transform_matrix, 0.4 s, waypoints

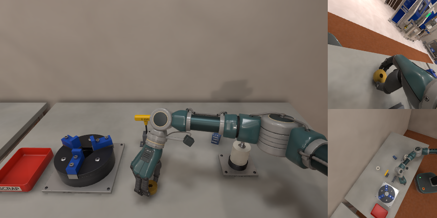R 580 15 26, 0 0 -100, -36 93 0, 37, tips 15 20 124, 24 72 126, 6 72 126, -10 40 59, -21 39 54. Base. Camera 213 207 590, 69 -47 -55, -58 -82 -2
matrix: -0.933 -0.361 -0.002 0.580 -0.361 0.933 -0.003 0.015 0.003 -0.002 -1.000 0.026; gripper: 0.037; thumb: 0.015 0.020 0.124; index: 0.024 0.072 0.126; middle: 0.006 0.072 0.126; ring: -0.010 0.040 0.059; little: -0.021 0.039 0.054
base: 0.000 0.000 0.000

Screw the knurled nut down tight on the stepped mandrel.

matrix: -0.866 -0.499 -0.002 0.558 -0.499 0.866 -0.001 -0.054 0.002 0.000 -1.000 0.070; gripper: 0.023; thumb: 0.016 0.036 0.121; index: 0.023 0.063 0.124; middle: 0.006 0.063 0.123; ring: -0.010 0.041 0.058; little: -0.021 0.040 0.052
